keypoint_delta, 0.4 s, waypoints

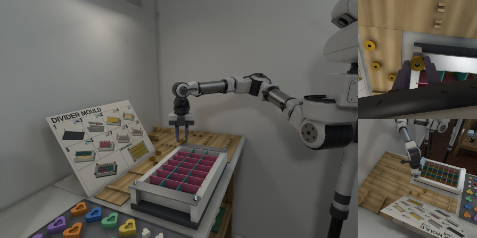R 7 302 835, 0 100 0, 100 0 -10, 27. Base. Camera 397, -1 24 97, 100 3 0

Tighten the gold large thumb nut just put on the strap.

R499500500514500520486500481 B500500500
